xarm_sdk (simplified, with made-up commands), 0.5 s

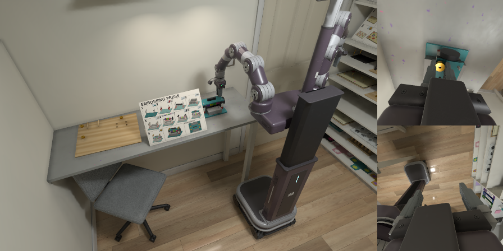R 229 -470 328, 0 0 -100, 0 -100 0, 94. L 519 224 118, 0 0 -100, -100 1 0, 23. Base. Camera -839 915 1094, 73 -23 -65, -34 -94 -5
right.set_servo_cartesian([229.4, -469.6, 328.4, 179.7, 0.1, 0.1])
right.set_gripper_position(848)
left.set_servo_cartesian([518.7, 224.4, 118.4, 180.0, -0.2, -90.8])
left.set_gripper_position(205)
base.move(0.0, 0.0, 0.0)

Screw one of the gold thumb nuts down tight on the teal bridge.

right.set_servo_cartesian([229.4, -469.9, 328.3, 179.7, 0.1, 0.1])
left.set_servo_cartesian([518.8, 224.4, 117.8, 179.9, -0.2, -90.7])
left.set_gripper_position(296)
base.move(0.0, -0.2, 0.0)
